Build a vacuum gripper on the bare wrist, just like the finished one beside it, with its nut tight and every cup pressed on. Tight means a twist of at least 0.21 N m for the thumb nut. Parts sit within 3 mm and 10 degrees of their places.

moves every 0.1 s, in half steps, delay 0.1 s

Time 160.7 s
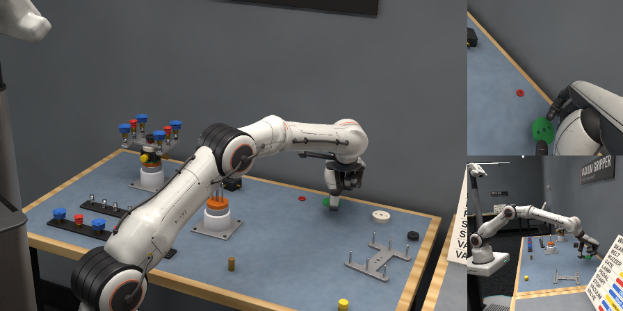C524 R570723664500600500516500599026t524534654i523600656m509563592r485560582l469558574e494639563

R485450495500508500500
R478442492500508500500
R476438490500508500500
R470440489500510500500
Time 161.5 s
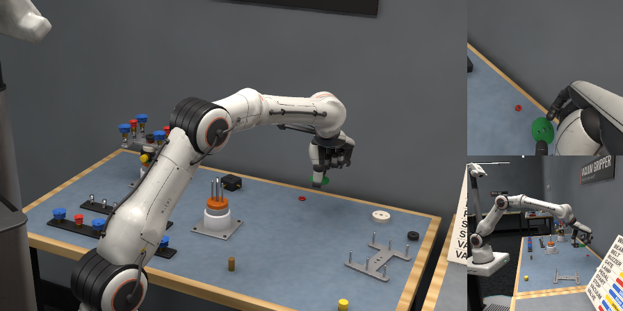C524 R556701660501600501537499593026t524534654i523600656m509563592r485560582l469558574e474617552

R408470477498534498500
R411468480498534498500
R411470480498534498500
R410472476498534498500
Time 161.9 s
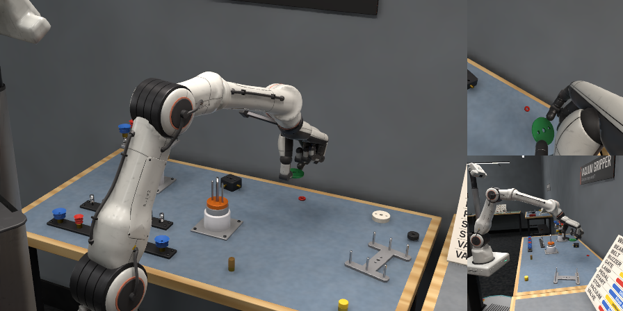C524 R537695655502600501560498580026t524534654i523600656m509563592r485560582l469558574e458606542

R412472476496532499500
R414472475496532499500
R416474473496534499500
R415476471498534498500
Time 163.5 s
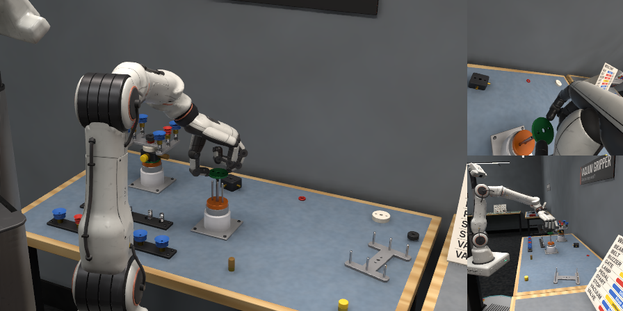C524 R489691642504600498596497529026t524534654i523600656m509563592r485560582l469558574e441601530

hold
hold
R501498496
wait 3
R500500498
R500502498498502498500
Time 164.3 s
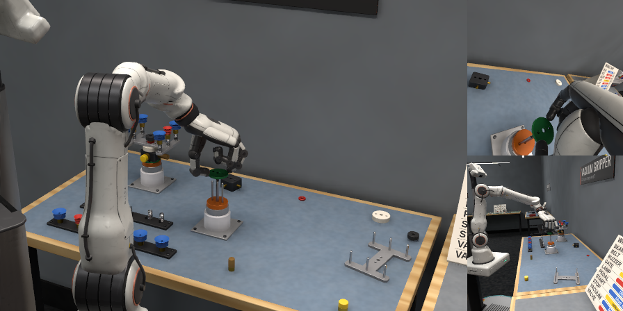C524 R489691642504600498596497529026t524534654i523600656m509563592r485560582l469558574e441601530

R500504498495502497500
R498506498495502497500
R498508498
R498508498
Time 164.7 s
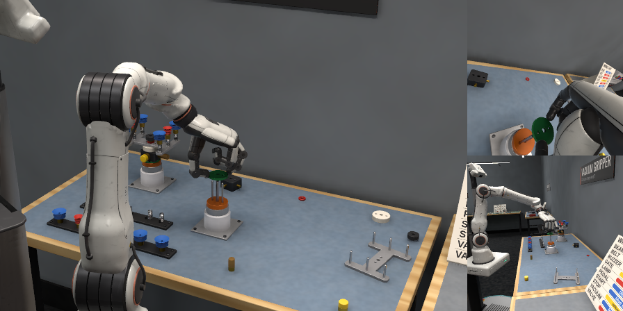C524 R489692642506600495596496528026t524534654i523600656m509563592r485560582l469558574e441602532

R500508498
R500510498
R500510498
R500510498
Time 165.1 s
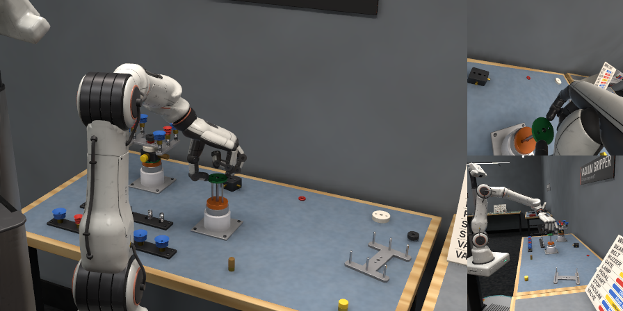C524 R488695642506600495596496528026t524534654i523600656m509563592r485560582l469558574e441602533

R501508496
R501508496
R502508498
R502508498
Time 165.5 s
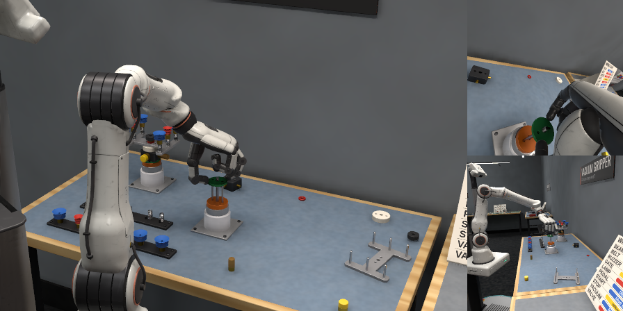C524 R488697642506600495596496528026t524534654i523600656m509563592r485560582l469558574e441602533

R502510498
R501510496
R501510496
R502508498
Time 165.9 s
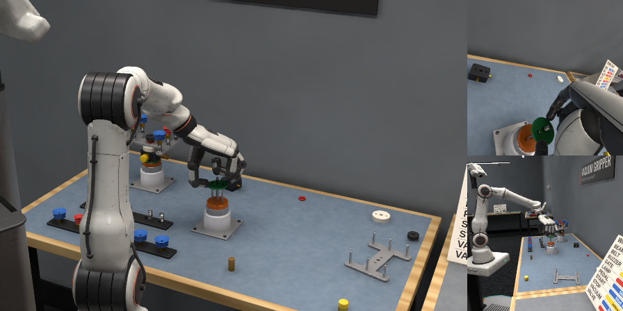C524 R488700642506600495596496528026t524534654i523600656m509563592r485560582l469558574e441602534

R502508498
R499504496
R499500496
hold
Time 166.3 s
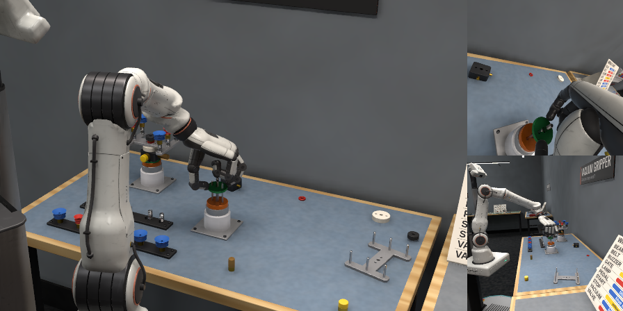C524 R488701642506600495596496528026t524534654i523600656m509563592r485560582l469558574e441602535

hold
Rt499502499i500498500
Rt499500500i500500501
Rt500499500i500501500
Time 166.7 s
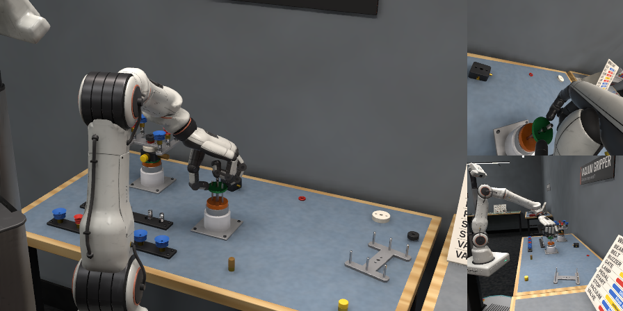C524 R488701642506600495596496528026t524534654i523600657m509563592r485560582l469558574e441602534

Rt500498500i499502502
Rt500496502i499503504m500500501r500500501l500500501
Rt498495507i499504507m500499506r500500504l500500503
Rm500500509r500500505l500500505
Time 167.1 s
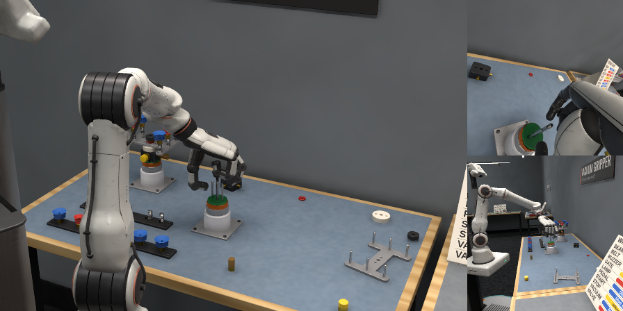C524 R488701642506600495596496528032t523530657i522604661m509562594r486560583l469558575e441602534

Rt497499503m500500509r500500505l501497507
Rt498500501m500500507r500500504l501497504
Rl500500502
Rt501499501m500500502r500500503l501500503
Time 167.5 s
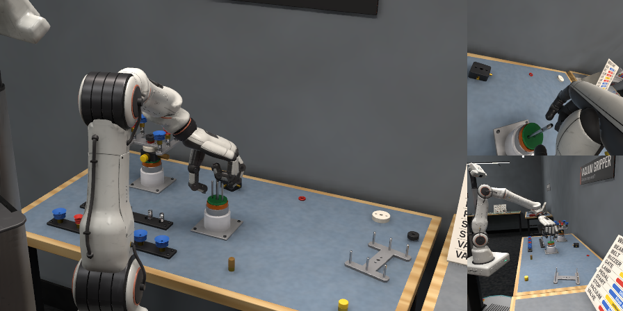C524 R488701642506600495596496528033t520529661i522605664m509562604r486559589l469556582e441602534

Rm500500501
Rm500500501r500499502
Rr500499501
Rr500499501
Rr500499501
Rr500499501
R502494500t500498503i499501502r500499501
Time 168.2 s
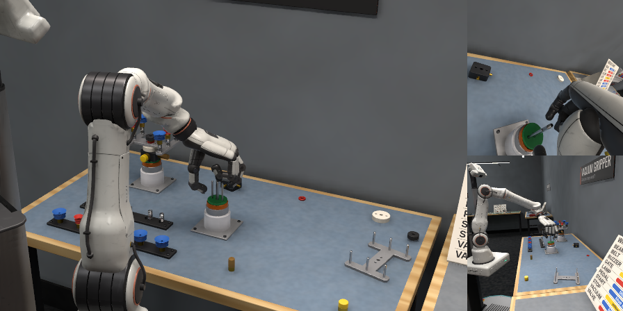C524 R488701642506600495596496528034t522528662i522605664m509562605r486558593l470556584e441602534

R502486500
R502476500t500497506i500503505
R502464498i500502504
R500458498t500498505i500501506
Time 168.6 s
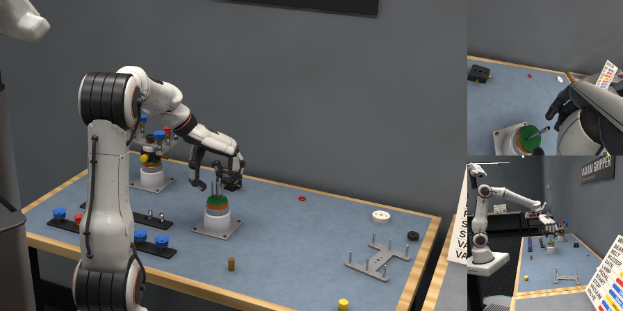C524 R489696642506600495596496528039t521525668i521609669m509562605r486557594l470556584e441602533

R498458500t500497505i500503505
R502460510500498502500t500499505i500503506
R506458519503492504500t501498505
R510456533503486506500t502499503
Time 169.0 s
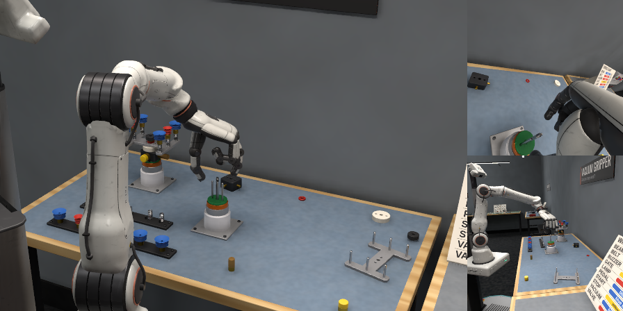C524 R489689644505600496596497529044t521522673i521612676m509562605r486557594l470556584e441602532

R508458543505482505500t500499501
R506466544505484505500
R504474534505486505500
R504484522505492503500
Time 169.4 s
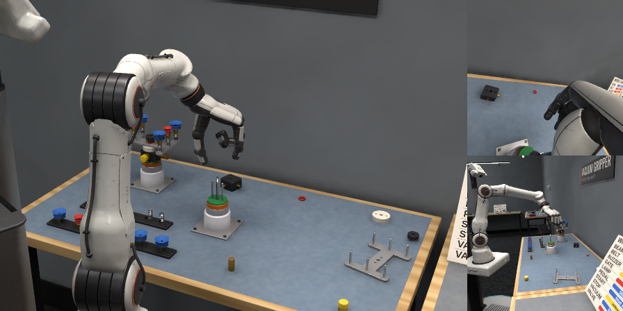C524 R490680654501600499591500542045t522521675i521612677m509562605r486557594l470556584e442602535

hold
R500498498
hold
hold
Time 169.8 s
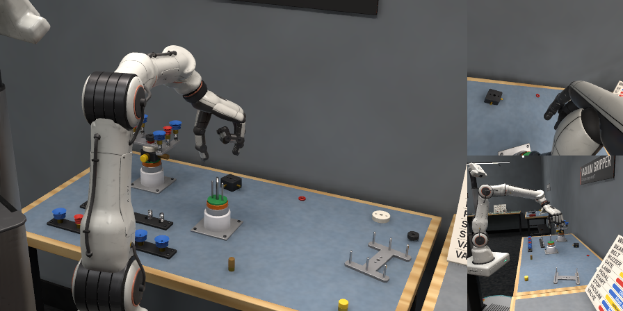C524 R490680655500600500591500542045t521521675i521612677m509562605r486557594l470556584e442602536

Rt500499500i500502500m500500501
Rt500491502i502511502m499501516
Rt500481503i506521503m498516546
Rt500472501i510529501m499558565
Ri508524498m501575552
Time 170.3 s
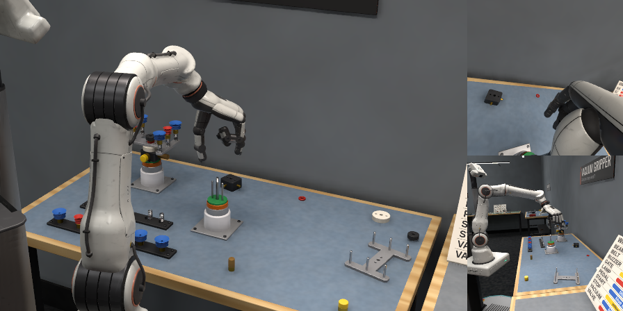C524 R490680655500600500591500542072t521506678i525629679m507569641r486557594l470556584e442602536

Rt500483497i506513498m502559522
Ri503505499m501530502
Rm501516500
Rm500510500
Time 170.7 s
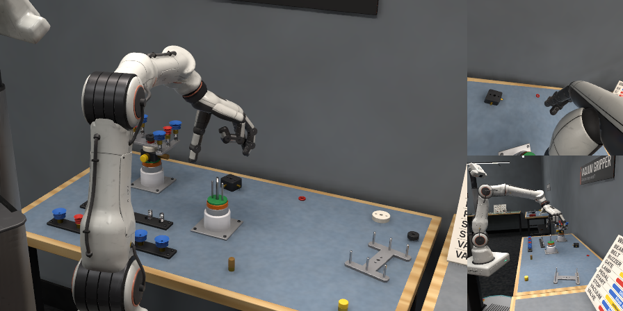C524 R490680655500600500591500542136t521485675i533648677m509642678r486557594l470556584e442602536

hold
hold
hold
hold
R503506514500494500500t500503501i500497501m500496500
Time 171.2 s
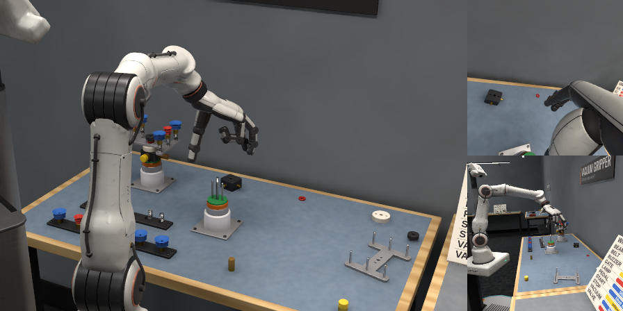C524 R490680655500600500591500542136t521484675i533649677m509649678r486557594l470556584e442602536

R504514534500490500500t500508502i500494501m500497500
R506524554500486500500t500510501i500493501m500495500
R507530570502482500500t500509501i500493500m500493500
R506536576502480502500t500509500i500490500m500488500
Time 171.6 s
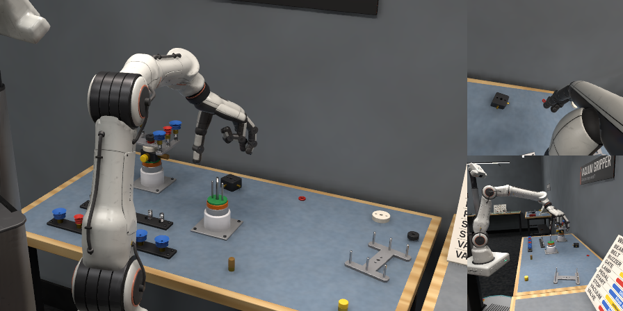C524 R491685667500600499586500552126t521495677i533640678m509643678r486557594l470556584e445605545

R504538575502480502500t500506500i500489500m500488500
R505538572502480500500t500509500i500489500m500488500
R505538572504480499500t500501500i501500500m500499500
R508536574504482499500t500506500i500499500m500498500r500500498l500500498
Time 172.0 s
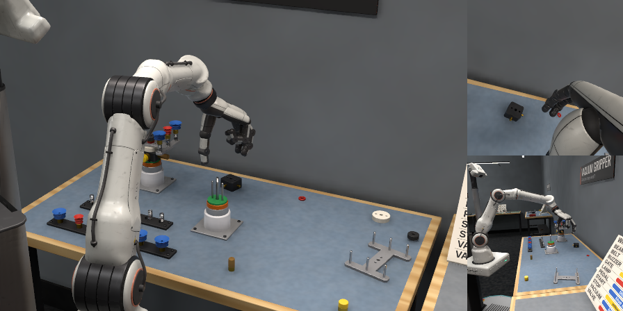C524 R493694683500600498577501564104t521503677i533628678m509630678r486557594l470556584e448612559

R510536573504482499500t500503500i500496500m500496500r500500501l500499500
R508538566504484499500t500508500i500489500m500488500r500500501l500500501
R507538550504490501500t500510500i500489500m500488500
R507538537504494501500t500499500i500501500m501500500
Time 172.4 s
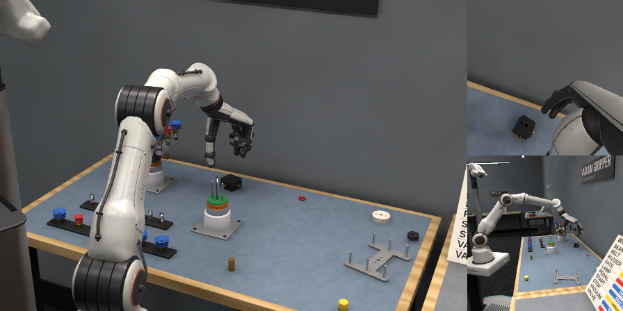C524 R494702697500600498569502572088t521511677i534620678m508620678r486557594l470556585e452621571

R508538529504496499500t500504500i500499500m500499500r500500498l500500498
R507538527504496499500t500500499i500498500m500497500r500499500l501500500
R507538525504496499500t500503500m500495500r500500501
R506532519t500504500i500497500m500496500r500500501l500500501
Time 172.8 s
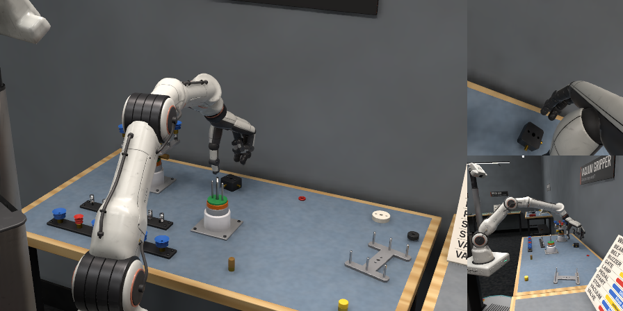C524 R496711704500600499567501575084t522513677i534618678m509618678r486557594l470556585e454628577

R503522514i500499500m500499500r500501499l500500499
R501508506502498500500t500501500i500499500m500499500r500500499l500500499
R500500500t500501500i500499500m500499500
R500496498502500500500t500505500i500497500m500497500r500500497l500500498
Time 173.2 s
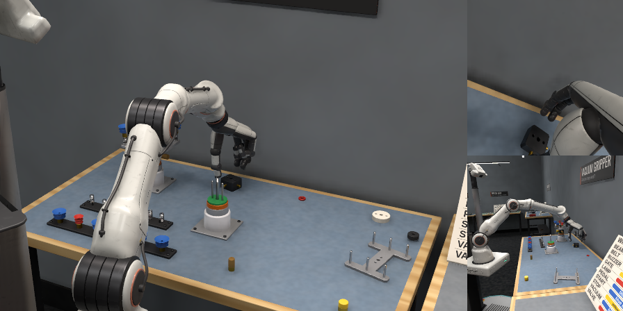C524 R497715706500600499566500575079t522516677i534617678m509616678r486557593l470556584e454630579

Rt500501500i500499500m500499500r500500501l500500501
Rm500501500
R499498496r500500502
hold
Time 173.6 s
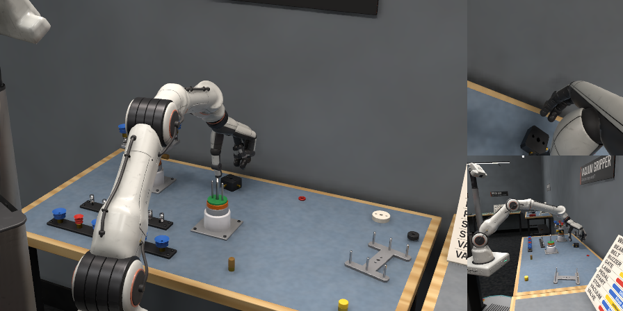C524 R496715706500600500566500575077t521517677i534615678m509616678r486557594l470556585e454630579

R500500498
R500504498
R500512498
R498518498
R498520498
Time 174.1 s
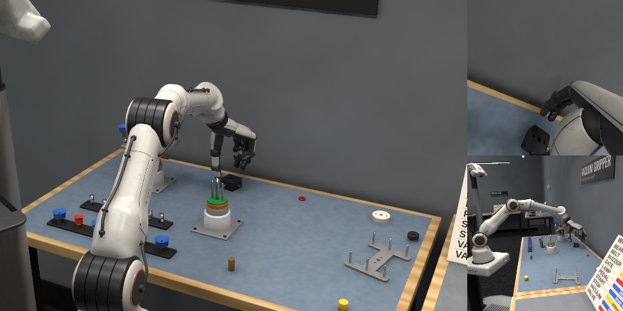C524 R496716706500600500566500575078t521517677i534615678m509616678r486557594l470556585e454630580

R498516498
R498514498
R498512498
R500508498
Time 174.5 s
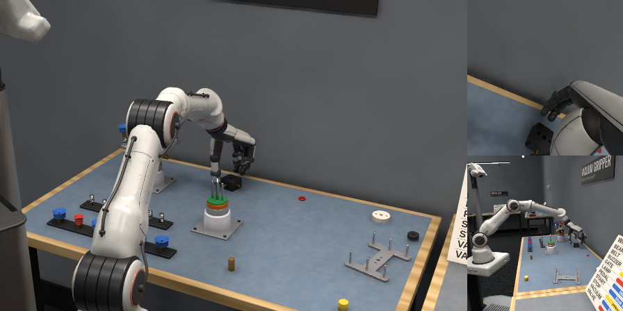C524 R496721707500600500566500575078t521517677i534615678m509616678r486557594l470556585e454631581

R500506498
hold
R500500498
hold
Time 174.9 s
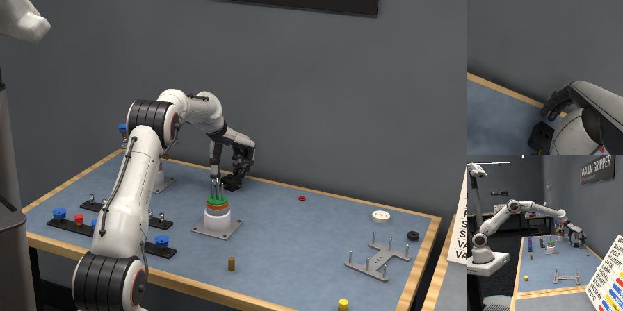C524 R496723707500600500566500575078t521517677i534615678m509616678r486557594l470556585e454632581

hold
Rt500503500i500497500m500497500
Rt500505500i500495500m500495500
Ri500495500m500495500
Rt500504500i500495500m500495500
Rt500504500i500494500m500495500
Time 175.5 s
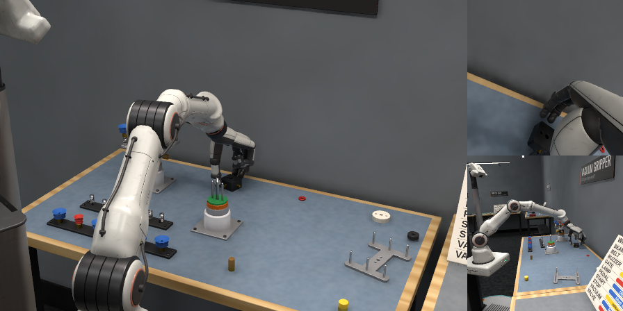C524 R496723707500600500566500575068t522521677i534611678m509611678r486557594l470556585e454632581

Rt500504500i500494500m500495500
Rt500504500i500494500m500495500
Rt500504500i500494500m500495500
Rt500504500i500494500m500495500
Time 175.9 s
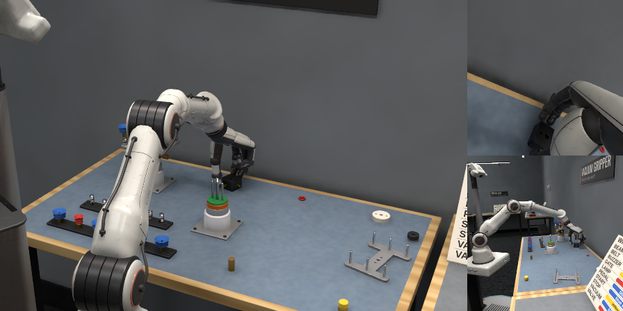C524 R496723707500600500566500575055t522527677i534602678m509604678r486557594l470556585e454632581

Rt499505500i500494500m500495500
Rt499505500i500494500m500495500
Rt500505500i500499500m500495500
Rt500501500m500495500
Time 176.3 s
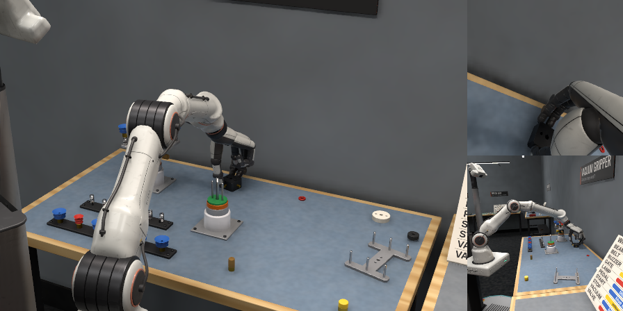C524 R496723707500600500566500575045t521531677i534597679m509598678r486557594l470556585e454632581

Rt500505499i500495499m500498499
Rt501514497i499490498m500495498r500500497l500500497
Rt502522495i499488497m500491496r500500496l501500496
Rt502525494i498488497m500490496r500500496l501501496
Ri498487497m500489497r500500496l501501496
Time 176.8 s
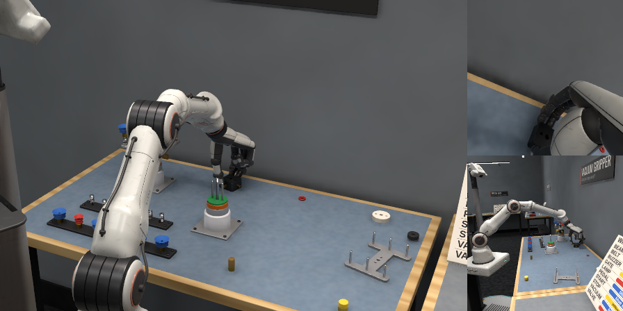C524 R496723707500600500566500575042t521532677i534596678m509597678r486557591l470556582e454632581

Rr500500496l501501496
Rr500501496
Rr500501496l500501497
hold
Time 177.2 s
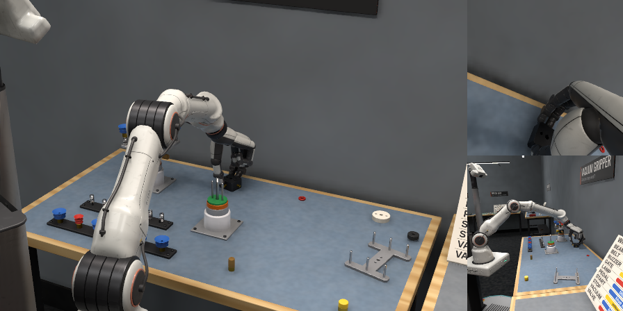C524 R496723707500600500566500575042t521533677i534596678m509596678r486557586l471557577e454632581

Rr500501496l500501497
hold
Rr500501497l500501497
hold
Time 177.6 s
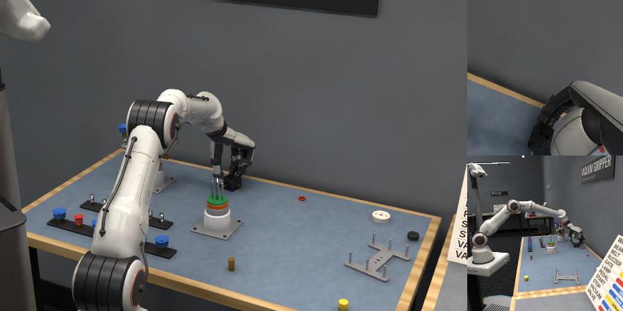C524 R496723707500600500566500575042t521533677i534596678m509596678r486558582l470558574e454632581

Rr499502498
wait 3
R499496496
hold
R500496498
hold
hold
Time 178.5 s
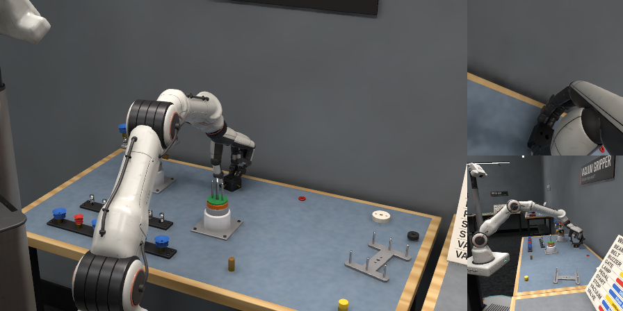C524 R496723707500600500566500575042t521533677i534596678m509597678r486560580l469559572e454632581

R500494498
hold
R502492498
R502488498
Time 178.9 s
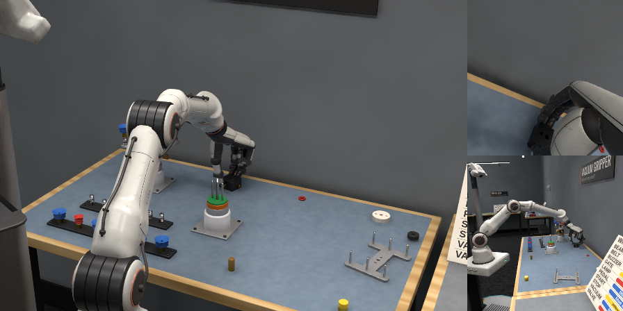C524 R496722707500600500566500575042t521533677i534596678m509597678r486560580l469559572e454632581

R502486498
R502486498
R502482498
R501476496
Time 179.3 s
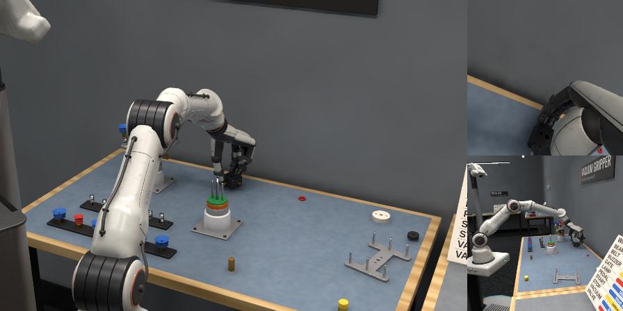C524 R496720707500600500566500575042t521533677i534596678m509597678r486560580l469559572e454631580

R499476496
R499478496
R498482498
R498486498
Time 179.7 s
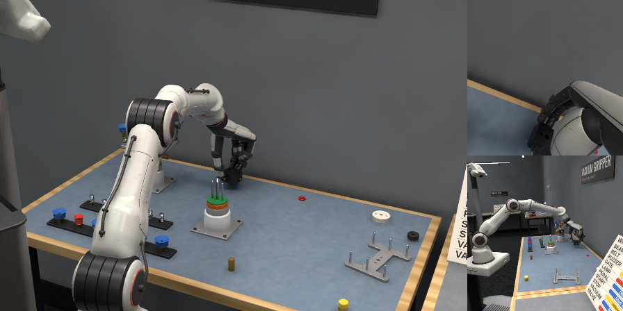C524 R496716707500600500566500575042t521533677i534596678m509597678r486560580l469559572e454630580

R498492498
hold
hold
R501482494
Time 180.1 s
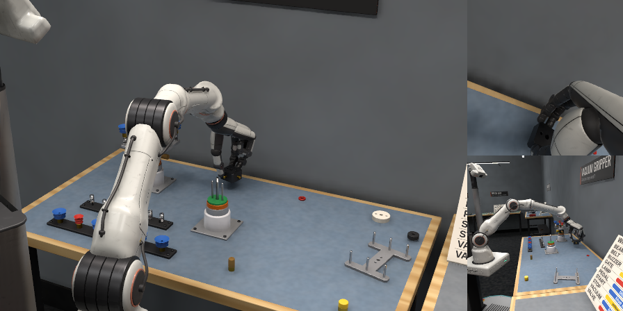C524 R496715707500600500566500575042t521533677i534596678m509597678r486560580l469559572e454630580

R502466489
R503448483
R502438479
R500430478
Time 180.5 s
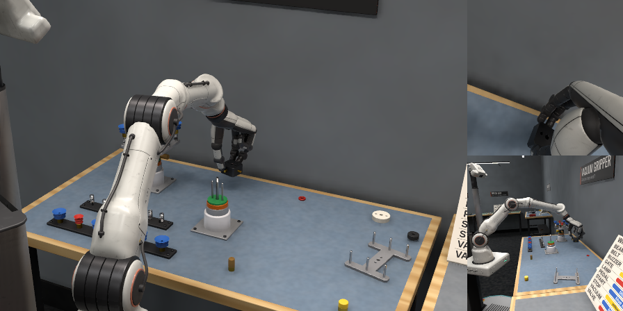C524 R496706704500600500566500575042t521533677i534596678m509597678r486560580l469559572e454626576

R498432476
R496434468
R495440460498496500500
R492448447498492500500
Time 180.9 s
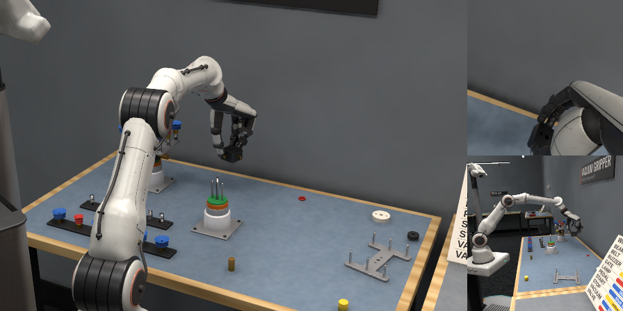C524 R496692698500600500565500576042t521533677i534596678m509597678r486560580l469559572e452620569

R487458431498490500500
R483464418500488498500
R480468414500488498500
R482474414498488500500
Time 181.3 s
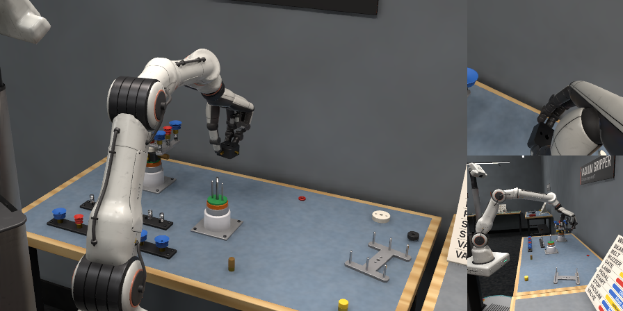C524 R492685682502600501558498581042t521533677i534596678m509597678r486560580l469559572e449609552

R484476414496488501500
R484476414496488501500
R484476415496490501500
R490484423498492500500
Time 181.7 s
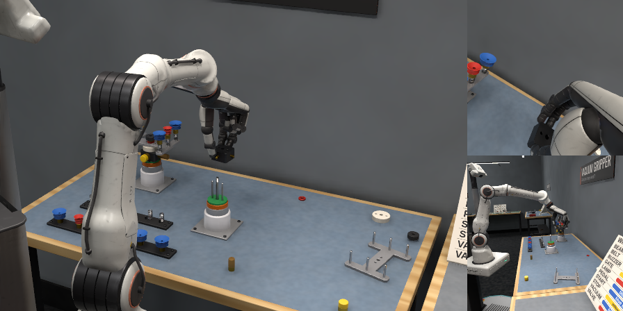C524 R488680664502600500551499586042t521533677i534596678m509597678r486560580l469559572e444602534

R494492434498492500500
R494498448496494501500
R496502456496496501500
R496508458498496502500
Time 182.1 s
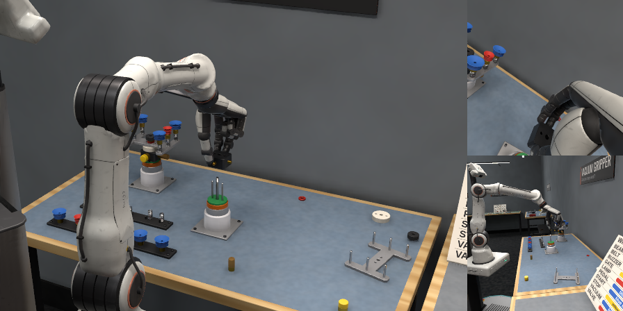C524 R487680652502600500547499588042t521533677i534596678m509597678r486560580l469559572e441600523

R496510458498496502500
R496508466498496500500
R498504476
R500500488
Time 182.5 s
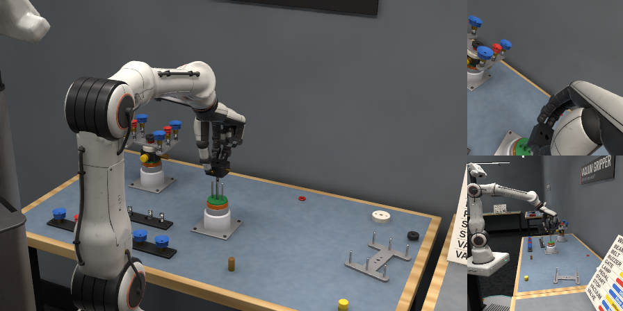C524 R486682645502600500545499589042t521533677i534596678m509597678r486560580l469559572e439600517

hold
hold
Rm499489496r500501499l500501500
hold
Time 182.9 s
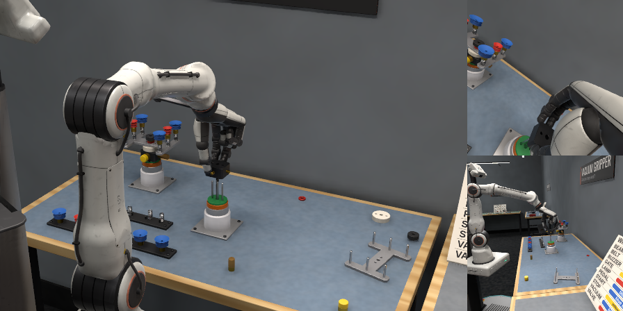C524 R486682644502600499545500589042t521533677i534596678m509597678r486560579l469560572e439600517

hold
R500498498
R500500498500498500500
R500504500
R500506500502498500500
